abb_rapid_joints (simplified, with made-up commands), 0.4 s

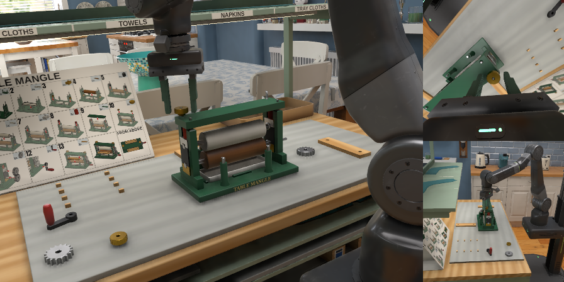R joints -25 28 79 -1 73 59, 531 141 983, 0 -1 -100, 56 83 -1, 45. Torso joints 376. Base. Camera -240 480 1184, 84 -44 -32, -49 -87 -7
MoveAbsJ [-24.5,27.9,79.2,-0.5,73.0,58.8], v10, fine, tool0;
g_MoveTo 45.5;
Set_torso [376.3];
Set_base [0.0,0.0,0.0];

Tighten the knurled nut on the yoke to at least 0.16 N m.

MoveAbsJ [-24.5,27.8,79.2,-0.6,72.9,29.9], v10, fine, tool0;
Set_base [0.0,-0.2,0.0];
